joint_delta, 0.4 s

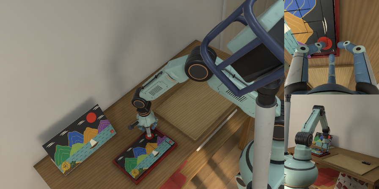R joints -27 41 91 -6 42 66, 474 248 43, -1 -1 -100, 81 -58 0, 38, tips 0 -27 146, 23 14 146, -24 15 147. Torso joints 278. Base. Camera -226 748 1221, 56 -40 -73, -69 -71 -13

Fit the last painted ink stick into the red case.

R501493501501505498504t500497500i504502500m498501500 B500500500
